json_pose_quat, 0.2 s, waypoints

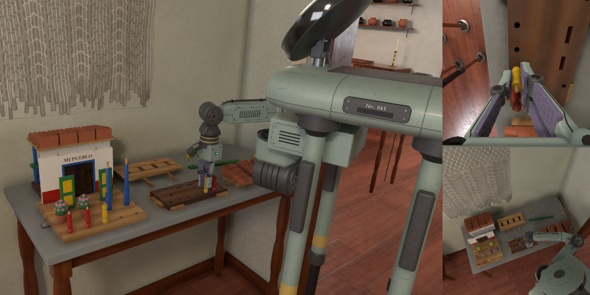R 511 -99 41, 0 -1 -100, 94 -34 1, 12. Base. Camera -108 941 590, 45 -83 -33, -86 -50 7
{"arm": {"position": [0.511, -0.099, 0.041], "rotation": [0.005, 0.818, 0.575, -0.002], "gripper": 0.012}, "base": [0.000, 0.000, 0.000]}

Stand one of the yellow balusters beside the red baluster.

{"arm": {"position": [0.511, -0.099, 0.038], "rotation": [0.005, 0.819, 0.574, -0.002], "gripper": 0.000}}
